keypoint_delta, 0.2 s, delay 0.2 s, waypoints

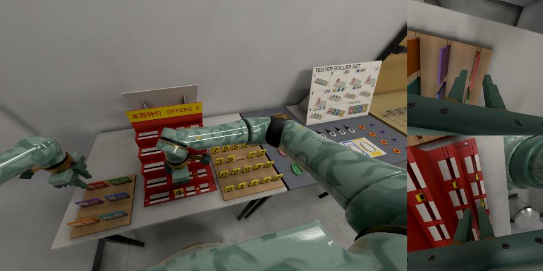R -77 481 225, 0 100 1, 22 1 -98, 13. L -465 518 230, 0 100 0, -22 0 98, 30. Base. Camera 592, 0 74 68, 100 0 0

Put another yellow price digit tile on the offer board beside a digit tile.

R572469563502500499502500499 L500500500500500500500501500 B500500500
